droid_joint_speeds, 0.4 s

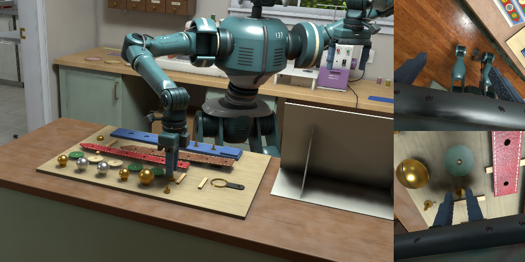R joints 94 56 -110 77 -84 74 -38, 517 -399 49, 0 0 -100, -85 53 0, 22. L joints -33 133 59 113 129 -90 56, 364 204 322, 0 0 -100, 0 -100 0, 110. Torso joints 380. Base. Camera 1588 -613 581, -90 24 -35, 23 97 6

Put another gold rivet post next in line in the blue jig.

[-0.07, -0.02, -0.01, -0.03, -0.01, -0.07, 0.00, 0.80, 0.00, 0.00, 0.00, 0.00, 0.00, 0.00, 0.00, 0.00, 0.000, 0.000, 0.000, 0.000]
